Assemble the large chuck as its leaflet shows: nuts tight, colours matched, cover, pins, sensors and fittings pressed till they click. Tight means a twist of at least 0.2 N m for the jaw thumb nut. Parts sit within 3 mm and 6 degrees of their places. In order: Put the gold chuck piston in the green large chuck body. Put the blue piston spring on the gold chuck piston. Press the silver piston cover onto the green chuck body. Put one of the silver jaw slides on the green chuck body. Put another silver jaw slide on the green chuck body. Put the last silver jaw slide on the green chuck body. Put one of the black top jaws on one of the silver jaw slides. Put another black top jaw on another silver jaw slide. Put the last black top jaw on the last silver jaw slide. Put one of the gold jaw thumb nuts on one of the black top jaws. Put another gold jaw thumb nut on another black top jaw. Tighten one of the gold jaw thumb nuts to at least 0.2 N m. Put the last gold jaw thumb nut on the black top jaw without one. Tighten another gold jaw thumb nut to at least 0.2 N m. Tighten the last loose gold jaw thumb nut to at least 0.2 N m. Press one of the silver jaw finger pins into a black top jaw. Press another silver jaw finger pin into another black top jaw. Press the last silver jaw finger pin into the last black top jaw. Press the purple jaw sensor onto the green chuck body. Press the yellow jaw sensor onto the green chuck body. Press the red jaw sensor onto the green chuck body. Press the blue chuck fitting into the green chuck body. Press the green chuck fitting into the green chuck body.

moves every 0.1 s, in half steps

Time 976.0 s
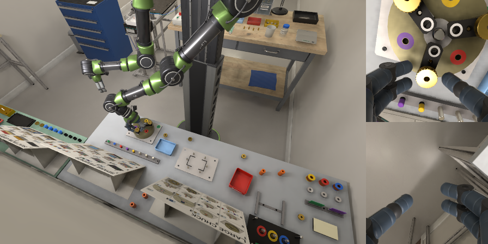C554 R350709482501600500533500406034t500474646i512525647m488525646e441648476 L421714395499600500599500487035t500527645i512474647m488475646e482622410

L504498502502406501500
L502498501502404501500
L504498502500404500500
L502498501501404498500
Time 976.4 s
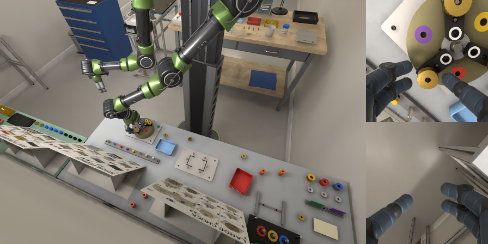C554 R350709482501600500533500406034t500474646i512525647m488525646e441648476 L421714395499600499591501541035t500527645i512474647m488475646e482621406

L504498502503404499500
L502496501502404501500
L504498502502404501500
L502498501502404501500
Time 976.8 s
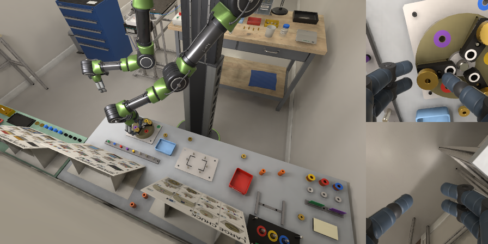C554 R350709482501600500533500406034t500474646i512525647m488525646e441648476 L421714395500600500556500583035t500527645i512474647m488475646e488627404

L502498501502404501500
L503498499500404500500
L502498501500404500500
L502498501500404500500
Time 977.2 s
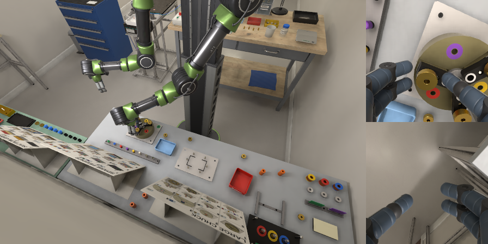C554 R350709482501600500533500406034t500474646i512525647m488525646e441648476 L420714395500600499504501600035t500527645i512474647m488475646e498634404

L502498501501404503500
L503498499501404503500
L503498499501404503500
L504498500500404500500
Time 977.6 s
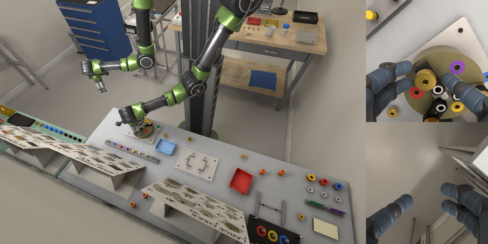C554 R350709482501600500533500406034t500474646i512525647m488525646e441648476 L420714394500600500451500587035t500527645i512474647m488475646e509640408

L504500502500408500500
L502500501499434502500
L502498501
hold
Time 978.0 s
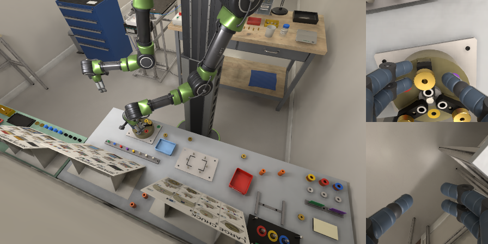C554 R350709482501600500533500406034t500474646i512525647m488525646e441648476 L420714395500600500420500560035t500527645i512474647m488475646e515643411

hold
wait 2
Li500501500
L505498503t500494499i500505499m500505499
Lt500498500i500503500m500503500
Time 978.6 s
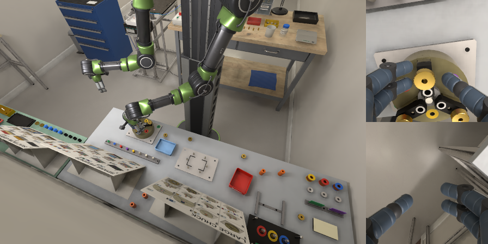C554 R350709482501600500533500406034t500474646i512525647m488525646e441648476 L420714395500600500419500559033t500526645i512475646m488476646e516643411

Lt500495499i500504499m500504499
Lt500487496i500510497m500510497
Lt500499500i500501500m500501500
Lt500494498i500505499m500505499
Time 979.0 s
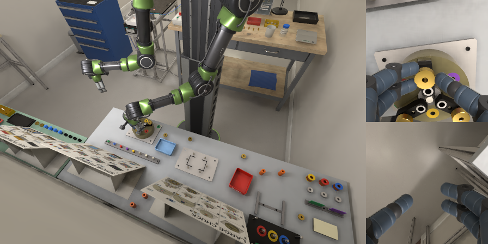C554 R350709482501600500533500406034t500474646i512525647m488525646e441648476 L421714395500600500419500559019t500518643i512482645m488481645e516643411

Lt500506503i500496502m500497502
Li500502501
Lt500504502
Li500504500
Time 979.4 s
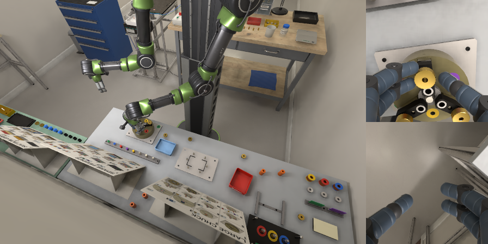C554 R350709482501600500533500406034t500474646i512525647m488525646e441648476 L421714395500600500419500559025t500523646i512482646m488479647e516643411

Li500504501m500499500
Lt500499499i500499500m500501499
Lt500494498i500503499m500505499
Lt500489496i500506497m500509497
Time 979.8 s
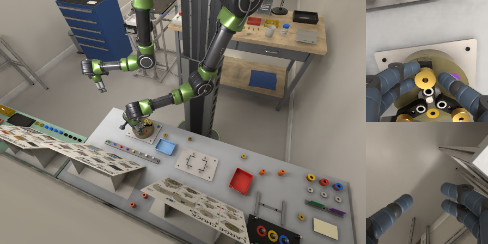C554 R350709482501600500533500406034t500474646i512525647m488525646e441648476 L421714395500600500419500559022t500521645i512483647m488480646e516643411

Lt500487496i500509497m500510497
Lt500492497i500507497m500506498
L502498501500502500500t500495499i500506498
L504498502500516500500
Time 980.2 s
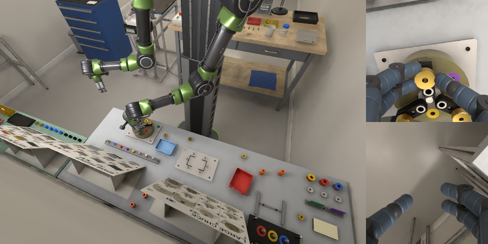C554 R350709482501600500533500406034t500474646i512525647m488525646e441648476 L421714395500600500419500559017t500517644i512485646m488482646e516643411

L504498502500532500500
L504498502500544500500t500494498
L504498502502548501500
L504498502502550501500
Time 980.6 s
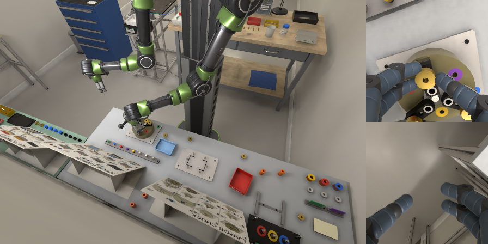C554 R350709482501600500533500406034t500474646i512525647m488525646e441648476 L421714395500600500433500575017t500518644i512485646m488482646e513642410

L504498500500550500500
L504498500500550500500
L504498502500552500500
L504498502500552500500
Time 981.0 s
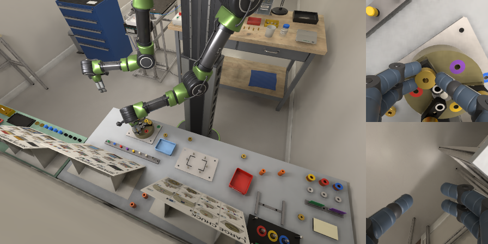C554 R350709482501600500533500406034t500474646i512525647m488525646e441648476 L421714395500600500457500590017t500518644i512485646m488482646e508640407

L504498502500552500500
L504498502500550500500
L504498502500550500500
L504498502500550500500
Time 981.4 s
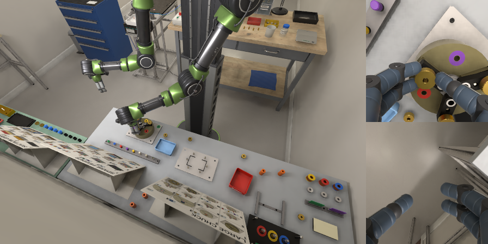C554 R350709482501600500533500406034t500474646i512525647m488525646e441648476 L421714395499600500486500599017t500518644i512485646m488482646e503637406

L504498502500550500500
L504498500501550498500
L504498500501550498500
L504498500500552500500
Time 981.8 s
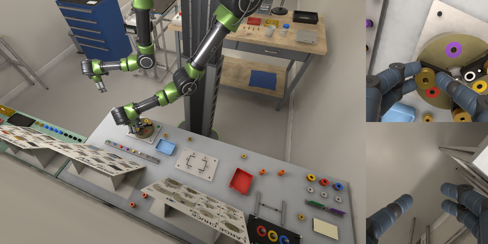C554 R350709482501600500533500406034t500474646i512525647m488525646e441648476 L421714395500600500515500599017t500518644i512485646m488482646e497633404

L504498500500552500500t500493498i500506498
L504498502500550500500m500506499
L504498502498550499500t500492498
L504498502498550499500t500492497i500507498
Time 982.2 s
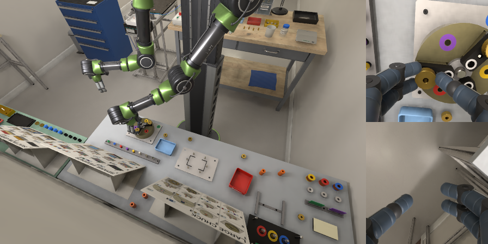C554 R350709482501600500533500406034t500474646i512525647m488525646e441648476 L421714395499600500543500590017t500518644i512485646m488483646e492629404

L504498500498550499500
L504498500500550500500t500491497m500507498
L504498500500550500500
L504498500500552500500i500507498
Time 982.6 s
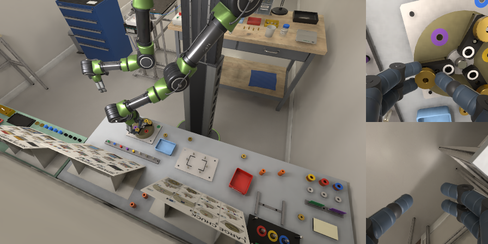C554 R350709482501600500533500406034t500474646i512525647m488525646e441648476 L421714395499600500567500574016t500517644i512485646m488483646e487626404

L504498500500552500500
L504498500500552500500
L504498500500550500500t500490496i500508497m500508497
L504498500498550499500
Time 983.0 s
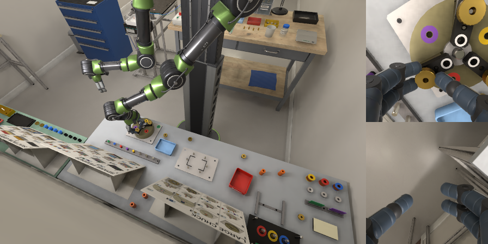C554 R350709482501600500533500406034t500474646i512525647m488525646e441648476 L421714395499600500586500552016t500517644i512485646m488483646e484623405

L504498500498550499500
L504498500498550499500
L503498499500550500500
L504498497500550500500
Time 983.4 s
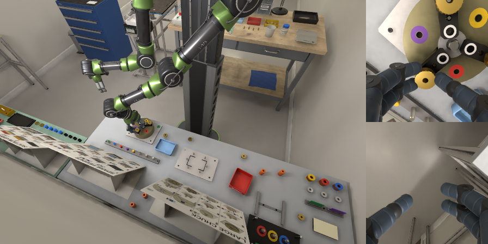C554 R350709482501600500533500406034t500474646i512525647m488525646e441648476 L421714395500600500597500525016t500517644i512485646m488483646e481621407

L505498498500550500500
L505498498500552500500
L504498500498552499500
L504498500498552499500
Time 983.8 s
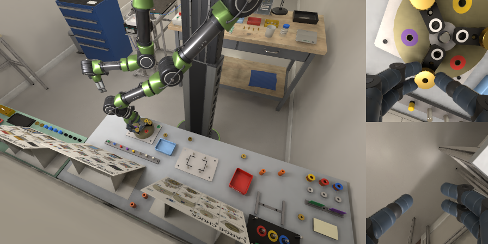C554 R350709482501600500533500406034t500474646i512525647m488525646e441648476 L422714395500600501600500496016t500517644i512485646m488483646e482622409

L504498500497550501500
L504498500499550502500
L503498499499550502500
L503498499500550500500
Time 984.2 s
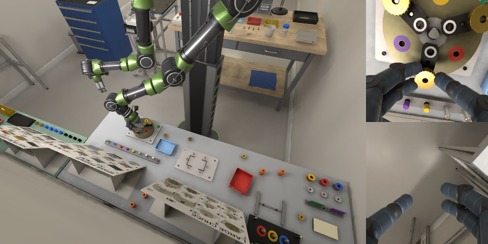C554 R350709482501600500533500406034t500474646i512525647m488525646e441648476 L422714395499600500594501467016t500517644i512485646m488483646e485625412

L503498499500550500500
L504498500500550500500
L504498500498552499500
L503498499497552501500
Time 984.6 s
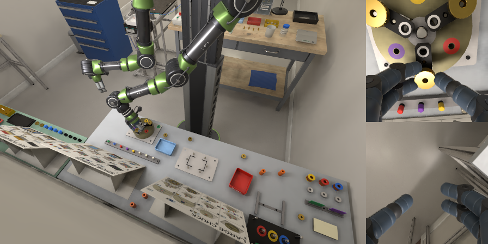C554 R350709482501600500533500406034t500474646i512525647m488525646e441648476 L422714395500600501581501441016t500517644i512485646m488483646e489629414

L503498499497550501500
L503498499499550502500
L503500499500550500500
L502500501500550500500
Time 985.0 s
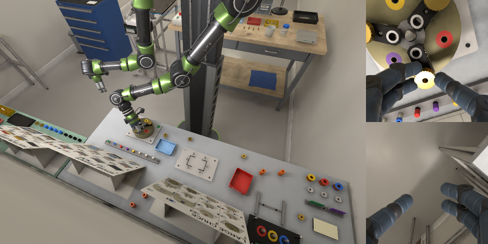C554 R350709482501600500533500406034t500474646i512525647m488525646e441648476 L422714394500600501561501420016t500517644i512485646m488483646e494632416

L503498499500550500500
L503498499499552502500
L503498499499552502500
L503498499497552501500
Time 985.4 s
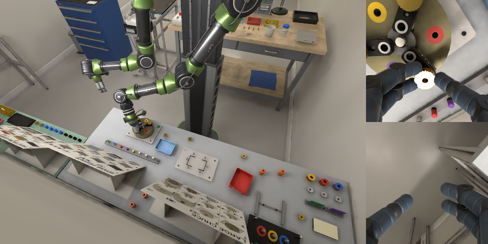C554 R350709482501600500533500406034t500474646i512525647m488525646e441648476 L422714394500600501535501406016t500517644i512485646m488482646e499636417

L503498499497550501500
L503498499500550500500
L503498499500550500500t500491497m500510497
L503498499500550500500
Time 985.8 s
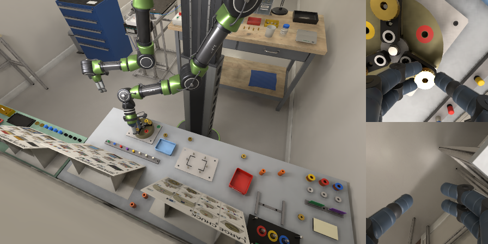C554 R350709482501600500533500406034t500474646i512525647m488525646e441648476 L422714394500600501506501400016t500517644i512485646m488482646e505639418

L502498501499550502500
L502498501499550502500
L500498500499550502500
L501498498499552502500
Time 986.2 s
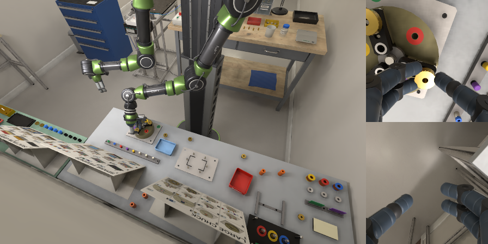C554 R350709482501600500533500406034t500474646i512525647m488525646e441648476 L422714394500600501478501403016t500517644i512485646m488483646e510641418

L501498498499552502500
L503498499499550502500
L502498501500550500500
L502498501500550500500
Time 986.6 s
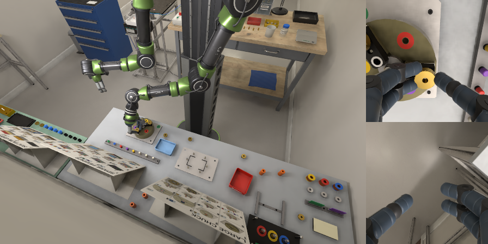C554 R350709482501600500533500406034t500474646i512525647m488525646e441648476 L421714394500600500450500413016t500517644i512485646m488483646e515643418

L500498500499550502500
L500498500499550502500
L502498501499550502500
L502498501500552500500
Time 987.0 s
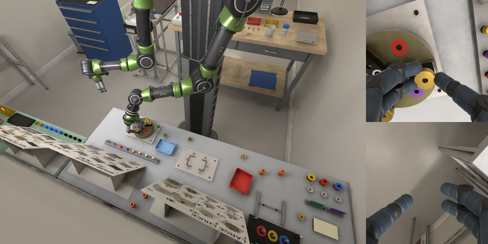C554 R350709482501600500533500406034t500474646i512525647m488525646e441648476 L421714394500600500428500431016t500517644i512485646m488483646e519644417

L502498501500552500500
L502498501501550503500
L502498501501548503500
L502498501499534502500
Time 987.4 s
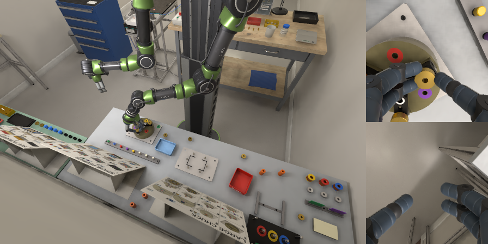C554 R350709482501600500533500406034t500474646i512525647m488525646e441648476 L421714394500600500411500455016t500517644i512485646m488483646e521645417

hold
hold
hold
hold
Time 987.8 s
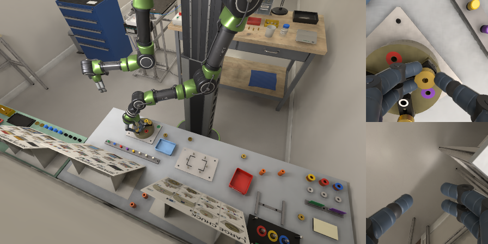C554 R350709482501600500533500406034t500474646i512525647m488525646e441648476 L421714394500600500407500462016t500517644i512485646m488483646e522645417

Lt500493498i500506498m500507497
Lt500498499i500502499m500503499
Lt500501500i500499500m500499500
Lt500502500i500498500m500498500
Lt500503500i500497500m500497500
L502498501t500504500i500496500m500496500
Lt500505500i500492500m500495500
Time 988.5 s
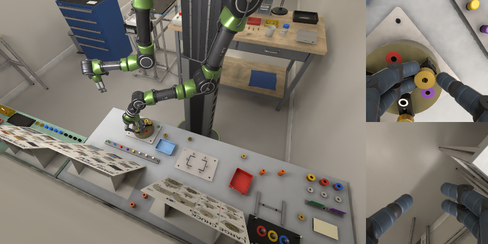C554 R350709482501600500533500406034t500474646i512525647m488525646e441648476 L421714394500600500407500462023t500521644i512482646m488479646e522645417

Lt500504501i500492500
Li500495500m500498500
Lt500502501
L504498500500496500500
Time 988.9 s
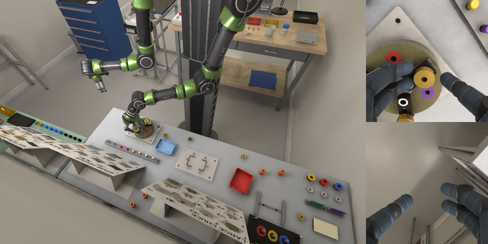C554 R350709482501600500533500406034t500474646i512525647m488525646e441648476 L421714394500600500407500462033t500525645i512475646m488476646e522645417

L504498500500468500500i500501500
L504498500502436501500
L504498500500412500500
L502498501500402500500
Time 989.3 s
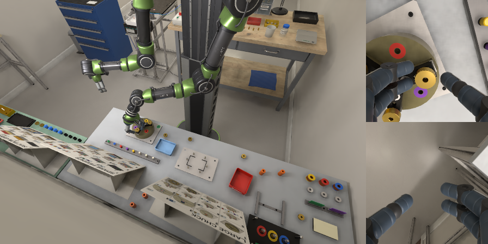C554 R350709482501600500533500406034t500474646i512525647m488525646e441648476 L421714394500600501426501433032t500525646i512476646m488476646e520645417

L503498499500400500500
L502498501500398500500
L503498499498398499500
L503498499498398499500
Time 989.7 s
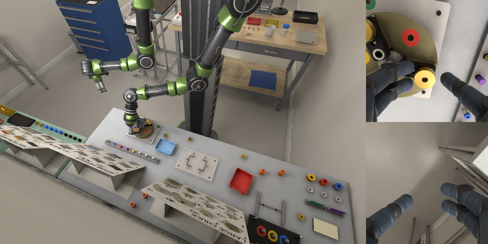C554 R350709482501600500533500406034t500474646i512525647m488525646e441648476 L421714394500600501475501403032t500525646i512476646m488476646e512642418

L504498500498398499500
L504498502500398500500
L504496502500398500500
L504496502500398500500
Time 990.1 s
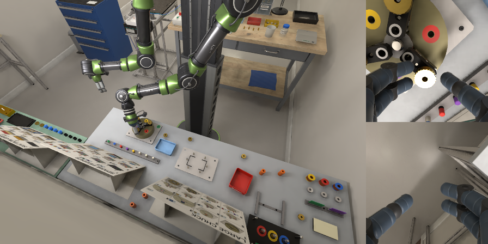C554 R350709482501600500533500406034t500474646i512525647m488525646e441648476 L422714394499600501533501406032t500525646i512476646m488476646e501637418

L504496502499398497500
L504498502501398498500
L504498502501398498500
L504498502501398498500
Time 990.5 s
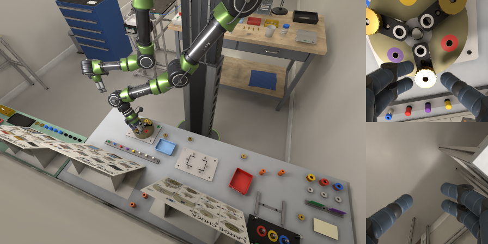C554 R350709482501600500533500406034t500474646i512525647m488525646e441648476 L421714395499600500580501440032t500525646i512476646m488476646e490630415

L504496502501400498500
L504496502500400500500
L504496502500398500500
L504496502500398500500
